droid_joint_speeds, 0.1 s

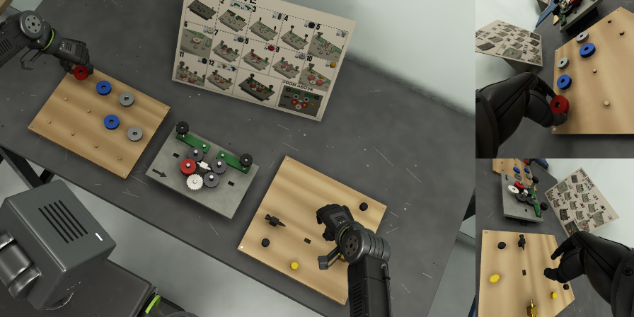R joints 103 87 -119 108 106 -43 -34, 450 -362 147, -1 0 -100, 71 70 -1, 11, tips 13 23 104, 13 56 106, 5 36 63, -8 34 55, -18 33 50. L joints 60 53 -77 54 123 -60 -83, 563 368 35, 1 -2 -100, -42 91 -3, 20, tips 13 -17 104, 12 -62 105, 5 -37 53, -8 -35 48, -18 -34 43. Torso joints 809. Base. Camera 34 -251 1396, 35 10 -93, 46 -89 8

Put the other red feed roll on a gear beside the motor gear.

[0.00, -0.01, 0.00, -0.01, 0.00, 0.00, 0.00, 0.87, 0.000, 0.000, 0.000, 0.000, 0.000, 0.000, 0.000, 0.000, 0.000, 0.000, 0.000, 0.000, 0.000, 0.000, 0.000, 0.34, 0.25, -0.22, 0.91, -0.19, 0.13, 0.60, 0.94, 0.000, 0.000, 0.000, 0.000, 0.000, 0.000, 0.000, 0.000, 0.000, 0.000, 0.000, 0.000, 0.000, 0.000, 0.000, -0.001, 0.000, 0.000, 0.00]
